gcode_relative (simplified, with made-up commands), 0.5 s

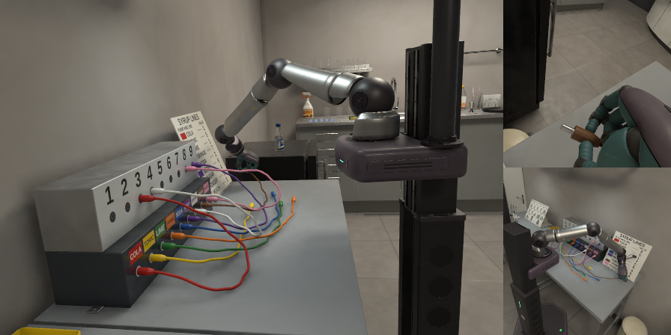R 453 -537 51, 14 -31 -94, -91 -41 0, 2, tips 17 34 106, 18 58 108, 7 44 64, -10 41 57, -21 41 52. Base. Camera 319 1025 416, 7 -97 -21, -100 -6 -7

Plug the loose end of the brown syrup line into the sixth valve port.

G91 G1 X-3.6 Y96.2 Z59.4 A-0.9 B-0.5 C9.8 S0.0
M100 (ring) 0.4 1.7 -0.7
M100 (little) -0.7 1.7 -1.6
